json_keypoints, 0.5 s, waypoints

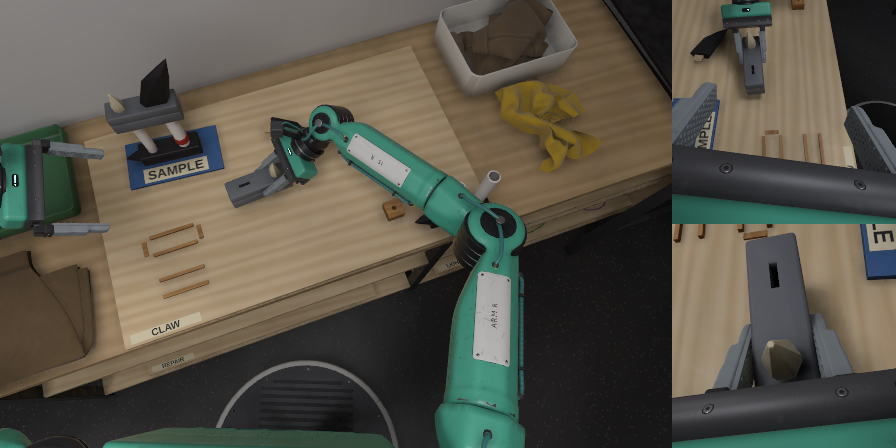R 633 81 78, -32 70 -64, 91 42 0, 44. L 487 292 346, 23 -76 -61, -97 -20 -12, 110. Base. Camera 213 -83 1002, 33 1 -94, 3 -100 0
{"right": {"points": [671.4, -2.6, 155.2, 604.1, 67.6, 77.9, 662.0, 94.2, 78.0]}, "left": {"points": [459.4, 383.3, 419.5, 424.3, 279.2, 338.5, 550.6, 305.6, 354.1]}, "base": [0.0, 0.0, 0.000]}

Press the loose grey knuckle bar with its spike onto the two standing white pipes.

{"right": {"points": [628.0, -68.6, 200.7, 616.3, 26.2, 123.3, 669.3, 17.6, 123.4]}, "left": {"points": [459.2, 382.3, 419.9, 424.0, 278.3, 338.8, 550.4, 304.7, 354.4]}, "base": [0.0, 0.2, 0.000]}
